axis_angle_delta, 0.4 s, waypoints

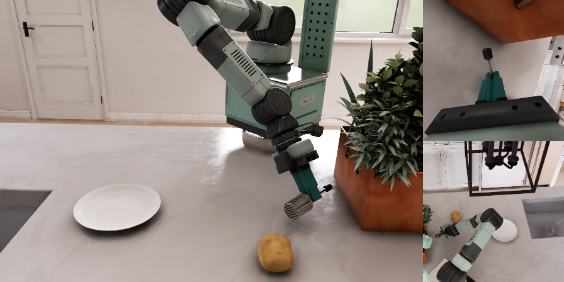R 286 354 60, 3 62 -78, 12 77 62, 4. Camera 935 723 504, -62 -68 -40, -74 67 1

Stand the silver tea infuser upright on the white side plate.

position: 6.8 -9.3 6.3; rotation: -0.05 0.81 -0.59 27.4; gripper: 0.0
